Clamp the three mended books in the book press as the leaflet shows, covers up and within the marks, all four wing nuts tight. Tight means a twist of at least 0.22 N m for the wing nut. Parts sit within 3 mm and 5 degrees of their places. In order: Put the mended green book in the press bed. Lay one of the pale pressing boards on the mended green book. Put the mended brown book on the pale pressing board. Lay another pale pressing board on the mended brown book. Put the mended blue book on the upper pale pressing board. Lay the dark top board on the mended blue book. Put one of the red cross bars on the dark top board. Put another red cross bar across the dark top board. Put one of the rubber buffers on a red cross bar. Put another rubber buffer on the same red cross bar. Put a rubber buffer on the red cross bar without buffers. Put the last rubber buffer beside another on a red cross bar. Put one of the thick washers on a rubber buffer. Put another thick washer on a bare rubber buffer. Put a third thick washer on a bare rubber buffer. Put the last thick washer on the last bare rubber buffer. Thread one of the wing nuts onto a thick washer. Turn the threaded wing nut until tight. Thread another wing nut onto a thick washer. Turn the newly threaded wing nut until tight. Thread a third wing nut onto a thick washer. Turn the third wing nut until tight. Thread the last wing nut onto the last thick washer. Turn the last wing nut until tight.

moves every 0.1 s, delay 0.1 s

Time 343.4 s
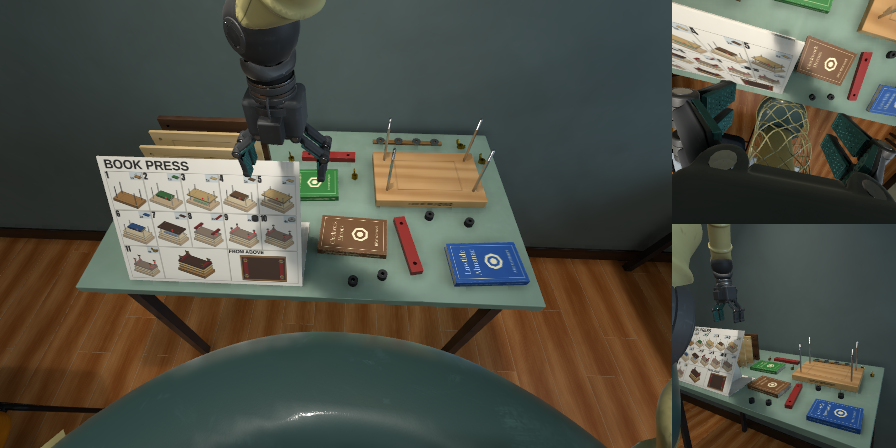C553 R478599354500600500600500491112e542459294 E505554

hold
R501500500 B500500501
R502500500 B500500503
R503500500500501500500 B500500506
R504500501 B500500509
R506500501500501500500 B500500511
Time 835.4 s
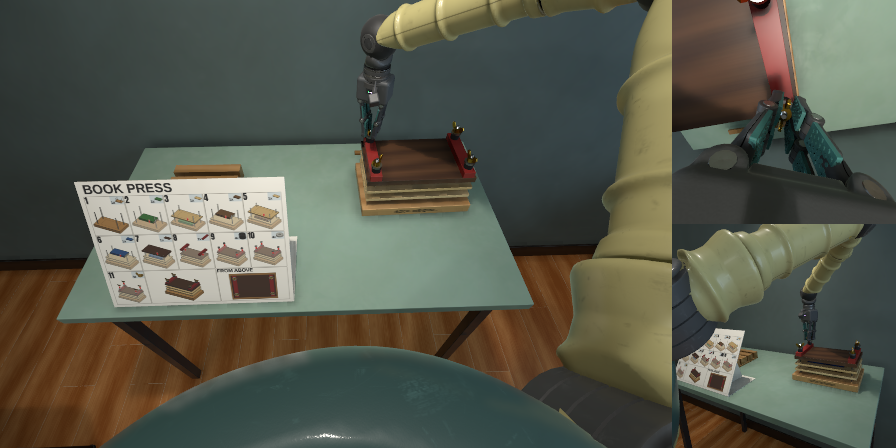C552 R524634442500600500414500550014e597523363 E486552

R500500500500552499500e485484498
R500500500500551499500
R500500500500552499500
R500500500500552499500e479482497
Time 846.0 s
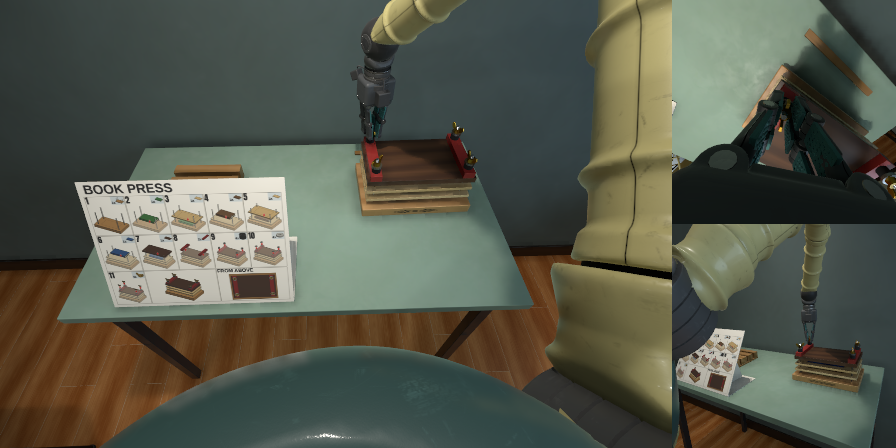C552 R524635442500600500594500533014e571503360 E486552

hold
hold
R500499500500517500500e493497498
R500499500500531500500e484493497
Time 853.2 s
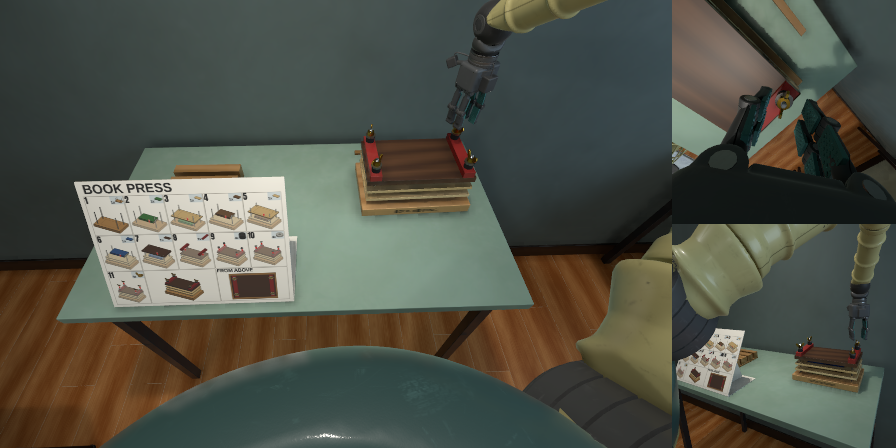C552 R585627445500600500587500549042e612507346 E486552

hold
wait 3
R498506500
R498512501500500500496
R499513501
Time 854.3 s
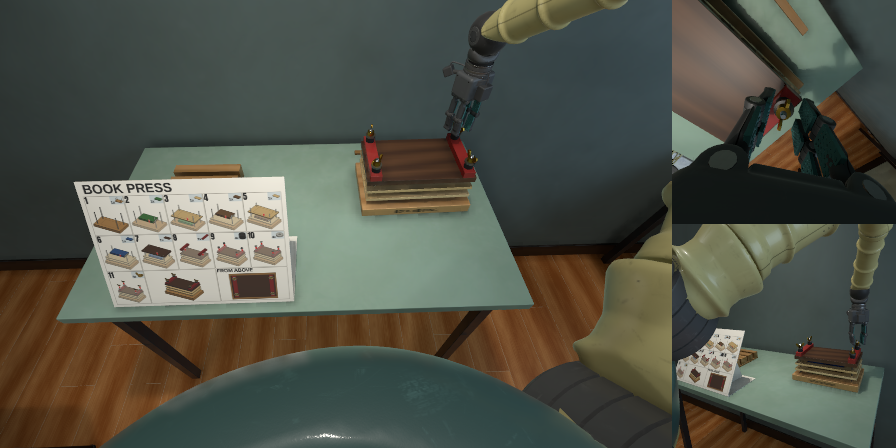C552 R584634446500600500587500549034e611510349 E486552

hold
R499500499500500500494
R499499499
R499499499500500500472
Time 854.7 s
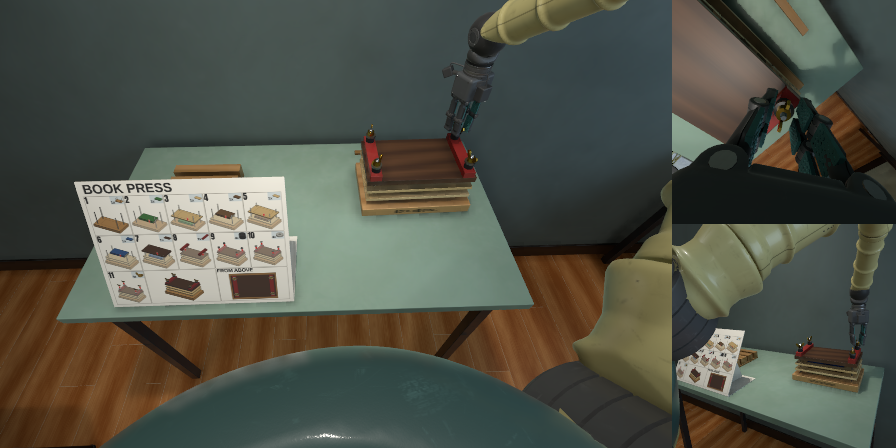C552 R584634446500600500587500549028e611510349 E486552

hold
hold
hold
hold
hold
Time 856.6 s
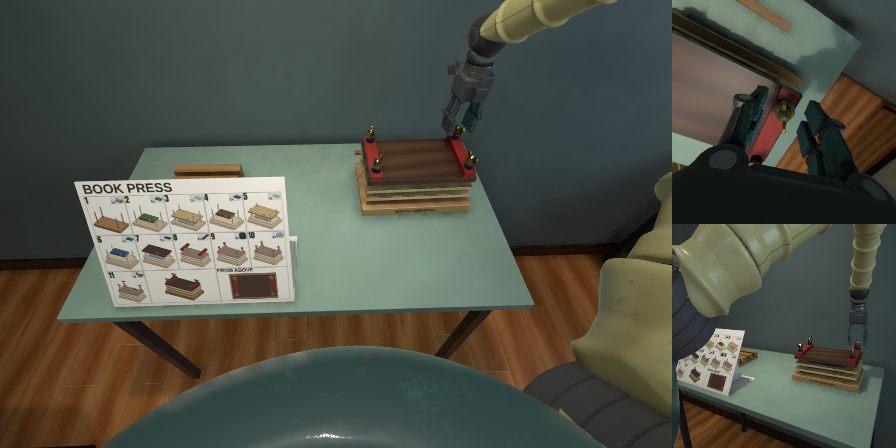C552 R584634446500600500598500522050e606507350 E486552

hold
hold
R499490500e504497496
R499479500
R499468499
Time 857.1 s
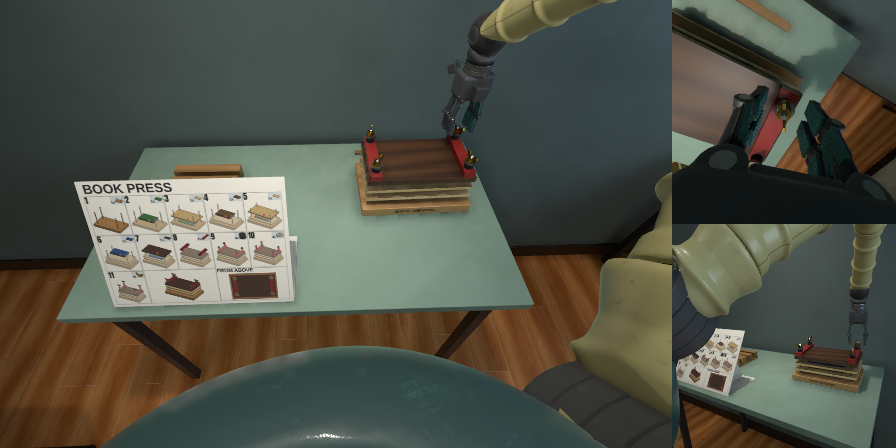C552 R584633446500600500598500521050e607507349 E486552

R498462497500500500513
R497458492
R498459486500500500526e506479478
R499461483e507479476
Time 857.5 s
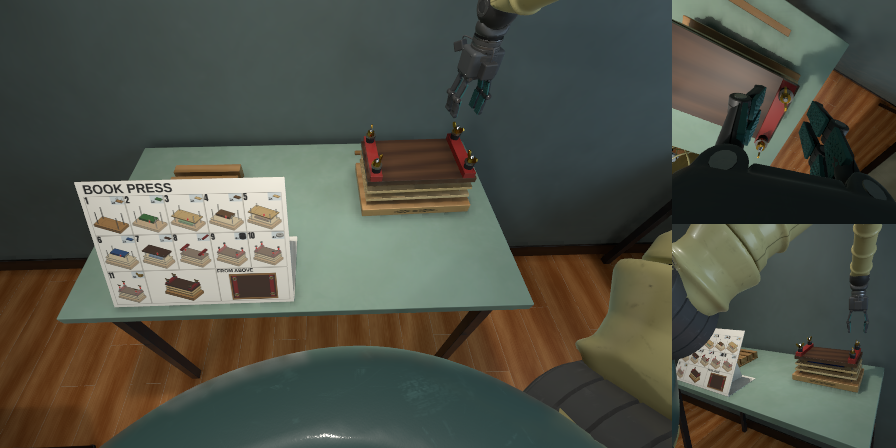C552 R584617444500600500598500521063e607499343 E486552

R499465481499500500515e506480477
R498468483e505482479
R499471485e504485481
R500477489e502489486
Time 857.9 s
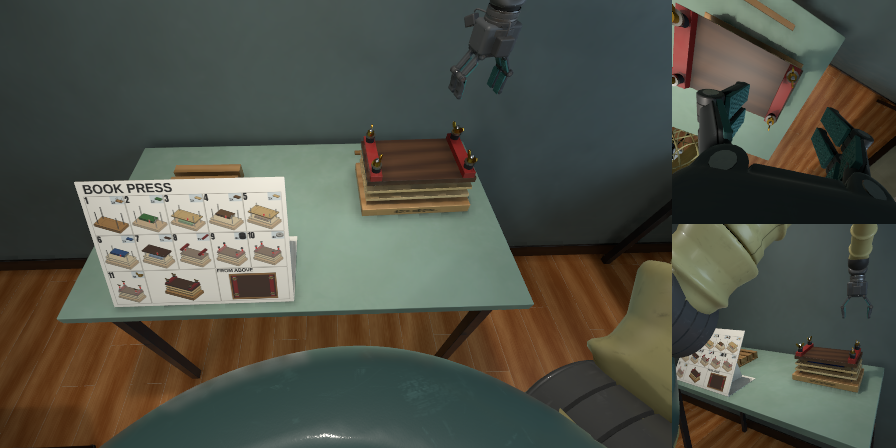C552 R583601437500600501598500521090e610490332 E486552

R500485492e501493491
R499493497e501496496
R499498500e500499499
hold
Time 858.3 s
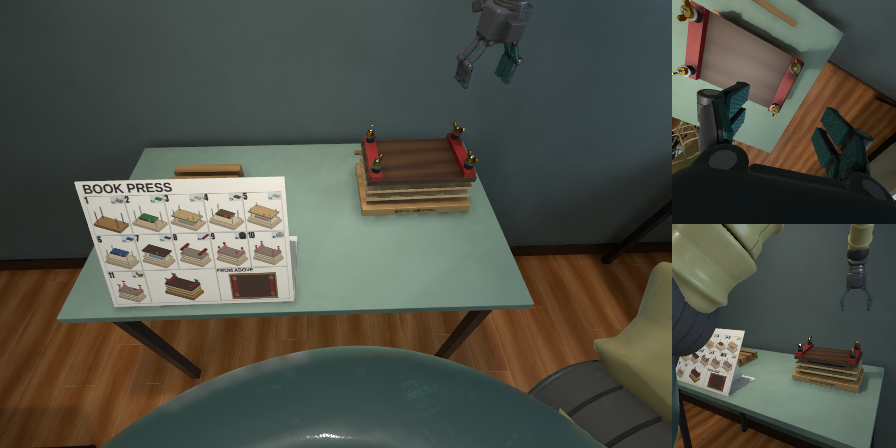C552 R583594433500600500598500521090e611486328 E486552

hold
hold
R499499499
hold
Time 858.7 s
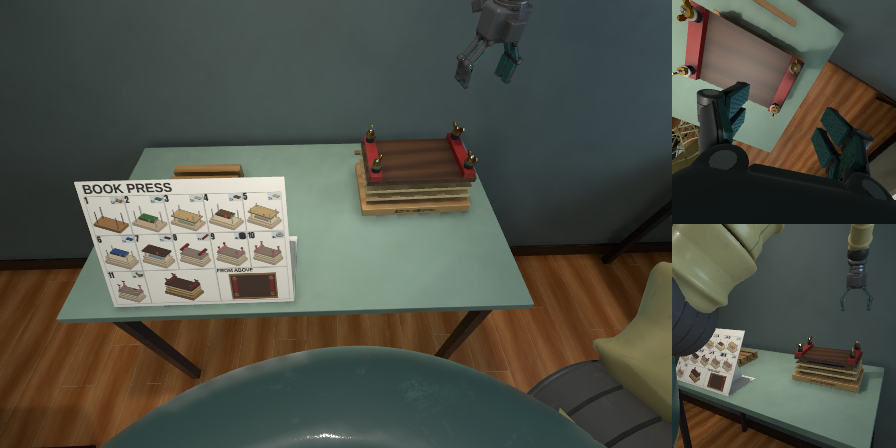C552 R584594434500600500598500521090e611486328 E486552

hold
hold
hold
hold
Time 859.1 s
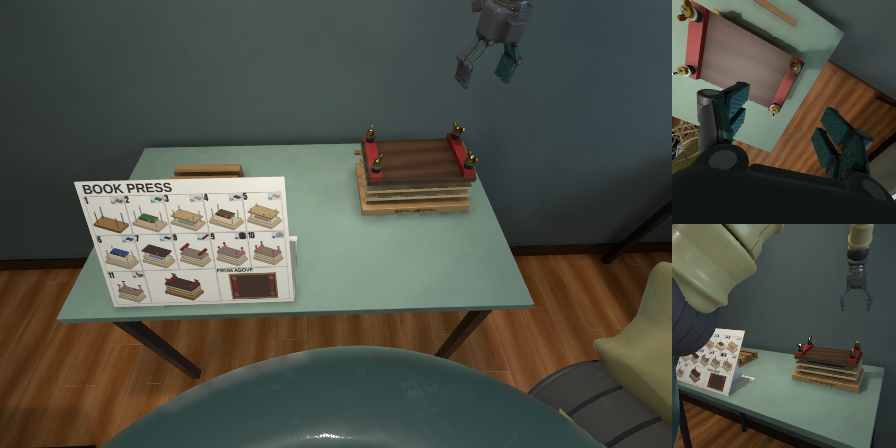C552 R583594433500600500598500521090e611486328 E486552

hold
hold
hold
hold
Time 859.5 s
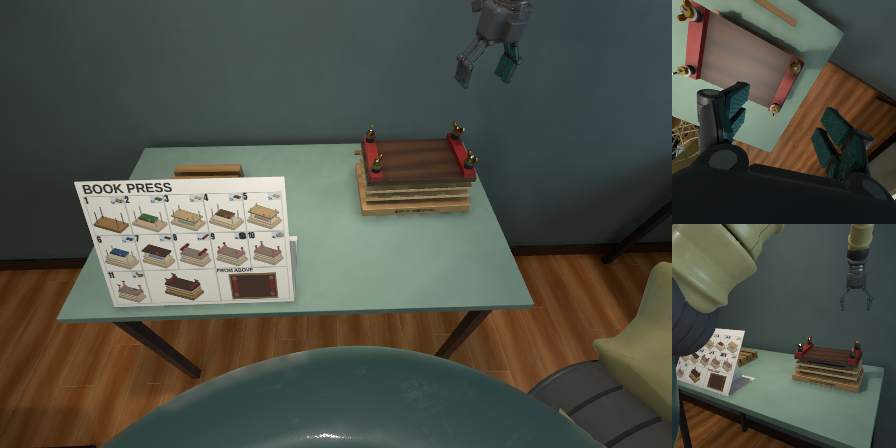C552 R583594433500600500598500521090e611486328 E486552

done
